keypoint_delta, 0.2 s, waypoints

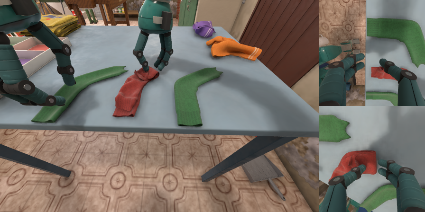R -20 180 324, -12 99 -8, 80 14 58, 28, tips 0 -23 145, 12 22 146, -12 22 147. L -175 128 155, -1 100 0, 4 0 100, 34, tips 0 26 146, 12 -25 147, -12 -25 147. Base. Head 0 49. Camera 215, 0 75 66, 100 0 0

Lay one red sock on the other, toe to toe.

R500507500504501503496499497t500500500i500500500m500501500 L500500500500500505500500496t500500500i500500500m500500500 B500500500
